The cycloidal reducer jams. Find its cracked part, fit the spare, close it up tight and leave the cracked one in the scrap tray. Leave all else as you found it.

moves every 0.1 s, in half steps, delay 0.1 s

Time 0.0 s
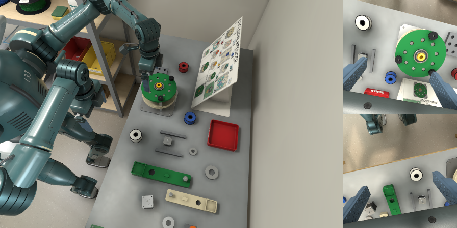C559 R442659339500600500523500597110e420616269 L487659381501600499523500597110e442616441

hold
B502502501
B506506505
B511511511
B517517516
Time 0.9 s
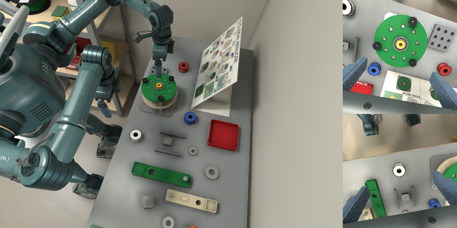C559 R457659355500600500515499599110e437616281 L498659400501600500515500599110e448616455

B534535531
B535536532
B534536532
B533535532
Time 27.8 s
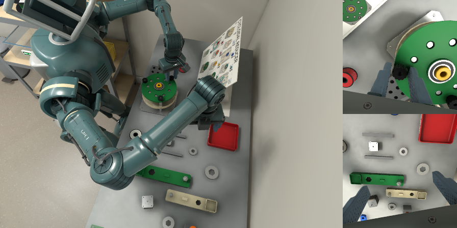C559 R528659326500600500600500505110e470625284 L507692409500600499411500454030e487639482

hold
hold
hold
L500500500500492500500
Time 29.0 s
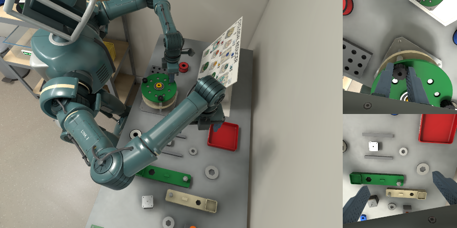C559 R528659326500600500600500505110e470626284 L507692409500600499518499402023e486636482

L500500500500392500500
L500500500500392500500
L500500500500392500500e498486498
L500500500500392500500
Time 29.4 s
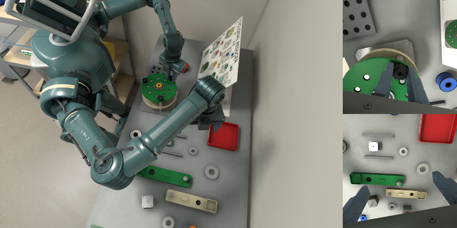C559 R528659326500600500600500505110e470626284 L507692409500600499585499447023e486634482

L500500500500392500500
L500500500500392500500e496484499
L500500500500392500500
L500500500500392500500
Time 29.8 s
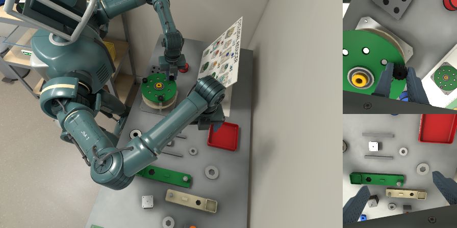C559 R528659326500600500600500505110e470626284 L507692409501600499596500526023e485630481

L500500500500392500500e496482499
L500500500500392500500
L500500500500394500500
L500500500500394500500e496484497
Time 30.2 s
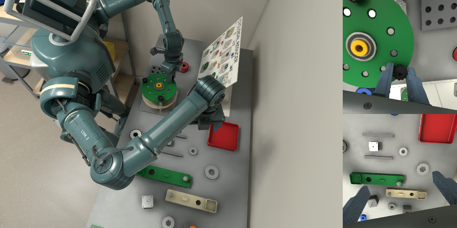C559 R528659326500600500600500505110e470626284 L507692409500600499546500589023e485627480

L500500500500392500500
L500500500500392500500e495480495
L500500500500392500500
L500500500500392500500
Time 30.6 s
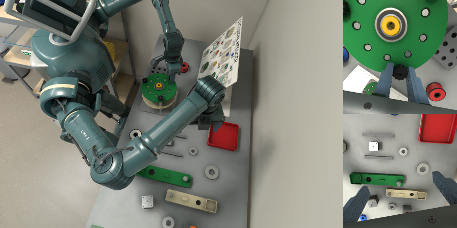C559 R528659326500600500600500505110e470626284 L507692409500600499466501594023e484623479

L500500500500392500500e493478494
L500500500500392500500
L500500500500392500500
L500500500500400500510e493476493
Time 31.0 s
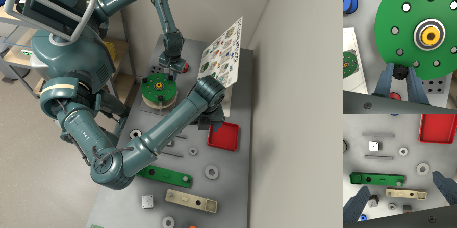C559 R528659326500600500600500505110e470626284 L507692409500600499408500539023e483619478

L500500500500438500507
L500500500500478500500
hold
hold
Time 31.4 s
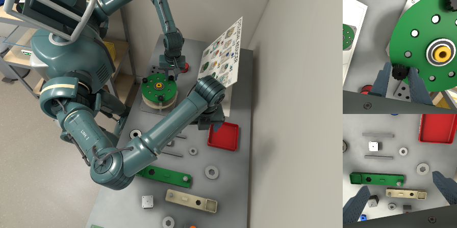C559 R528659326500600500600500505110e470625284 L507692409500600499400500501030e482616477

hold
L500498500500546500500
L500500500500592500500
L500502500500606500500e506522509
L500500500500608500500
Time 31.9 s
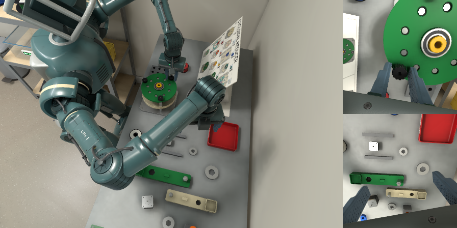C559 R528659326500600500600500505110e470625284 L507692409500600499406500535030e483618478

L500498500500608500500
L500500500500608500500e505518505
L500502500500608500500
L500502500500608500500
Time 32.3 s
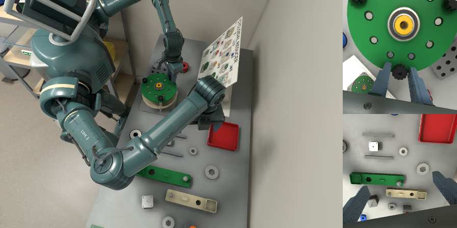C559 R528659326500600500600500505110e470625284 L507692409500600499462501593030e484623480

L500500500500608500500e504516503
L500500500500608500500
L500500500500608500500e501510504
L500500500500608500500
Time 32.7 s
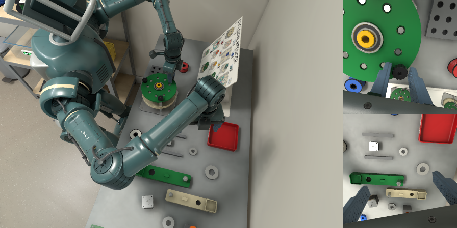C559 R528659326500600500600500505110e470626284 L507692409500600499543501590030e485627481

L500500500500608500500
L500500500500606500500
L500500500500606500500e502510500
L500500500500608500500
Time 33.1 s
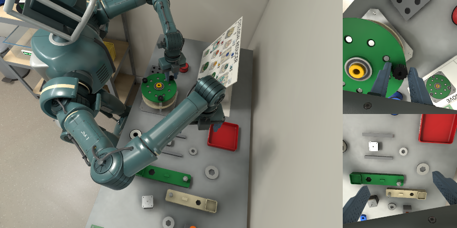C559 R528659326500600500600500505110e470626284 L507692409500600499595500530030e485631481

L500500500500608500500
L500502500500608500500e502510500
L500500500500608500500
L500500500500608500500
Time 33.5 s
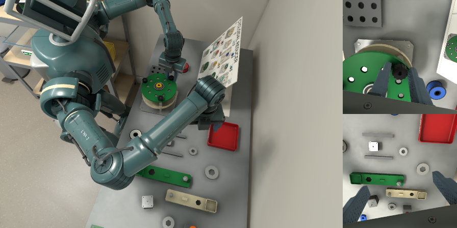C559 R528659326500600500600500505110e470626284 L507692409500600499587500450030e486633481

L500500500500606500500e502510500
L502500500500608500500
L500500500498608500500e499504504
L500500500498608500500
